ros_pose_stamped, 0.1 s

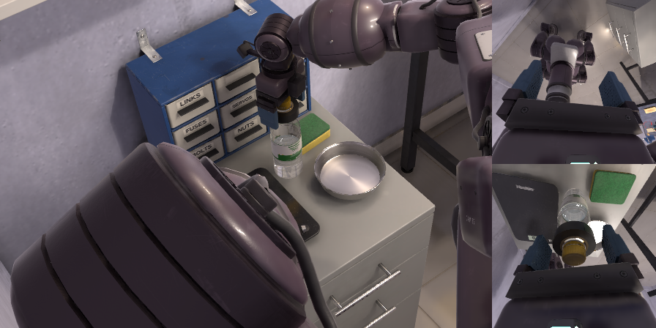R 491 -674 791, 0 1 -100, -42 -91 -1, 84. L 388 -29 1052, 0 0 -100, 0 -100 0, 94. Camera 265 300 1759, 21 -63 -75, -97 -20 -10
right_pose: {position: {x: 0.4911, y: -0.6743, z: 0.7911}, orientation: {x: -0.976, y: 0.216, z: 0.001, w: 0.003}}
right_gripper: {position: 0.0837}
left_pose: {position: {x: 0.3877, y: -0.0288, z: 1.0523}, orientation: {x: -1.000, y: 0.000, z: 0.000, w: 0.000}}
left_gripper: {position: 0.0940}

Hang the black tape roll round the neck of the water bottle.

right_pose: {position: {x: 0.4910, y: -0.6743, z: 0.7920}, orientation: {x: -0.976, y: 0.216, z: 0.000, w: 0.003}}
right_gripper: {position: 0.0836}
left_pose: {position: {x: 0.3875, y: -0.0287, z: 1.0525}, orientation: {x: -1.000, y: 0.000, z: 0.000, w: 0.000}}
